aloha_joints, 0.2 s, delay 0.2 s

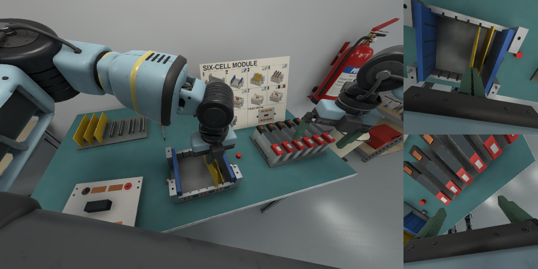R joints 122 54 -87 102 -84 97 -125, 501 -297 163, -1 0 -100, -12 -99 0, 110. L joints 132 16 -105 109 101 -76 114, 413 21 109, 2 1 -100, 41 -91 0, 2. Torso joints 419. Base. Head 9 48. Camera 184 12 476, 67 11 -74, 16 -99 0
[2.303, 0.284, -1.834, 1.908, 1.759, -1.324, 1.984, 0.02, 2.130, 0.942, -1.524, 1.779, -1.471, 1.701, -2.178, 1.00, 0.419, 0.000, 0.000, 0.000, 0.158, 0.832]

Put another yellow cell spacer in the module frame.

[2.339, 0.222, -1.869, 1.986, 1.654, -1.324, 2.138, 0.00, 2.131, 0.942, -1.524, 1.780, -1.471, 1.702, -2.176, 1.00, 0.419, 0.000, 0.000, 0.000, 0.157, 0.832]
